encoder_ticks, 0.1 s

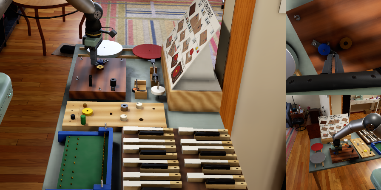R joints -62 47 -21 90 22 47 45, 430 422 824, 0 0 -100, -23 -97 0, 7. Torso joints 485. Base. Camera 542 -1275 1673, 5 86 -51, 100 -4 5
1345,2583,1804,3076,2298,2582,2558,7,485,0,0,2048

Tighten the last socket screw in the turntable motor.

1396,2568,1876,3081,2225,2568,2322,22,485,0,0,2048
